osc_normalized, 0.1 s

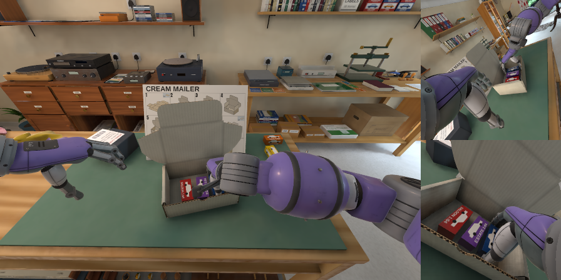R 489 -14 874, 7 2 -100, 97 22 7, 84, tips 15 -3 124, 21 96 125, 4 96 126, -13 97 122. L 409 246 1006, 16 -18 -97, -66 71 -25, 84, tips 15 3 124, 21 -96 125, 4 -96 125, -12 -96 122. Base. Head 0 38. Camera 183 0 1293, 79 0 -62, 0 -100 0

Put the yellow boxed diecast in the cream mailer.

[0.000, 0.000, 0.144, 0.000, 0.000, 0.000, -0.75, 0.000, 0.000, 0.000, 0.000, 0.000, 0.000, 0.000, 0.000, 0.000, 0.000, 0.000, 0.000, 0.000, 0.000, 0.000, 0.000, 0.000, 0.000, -0.74, 0.000, 0.000, 0.000, 0.000, 0.000, 0.000, 0.000, 0.000, 0.000, 0.000, 0.000, 0.000, 0.000, 0.000, 0.000, 0.000, 0.000]
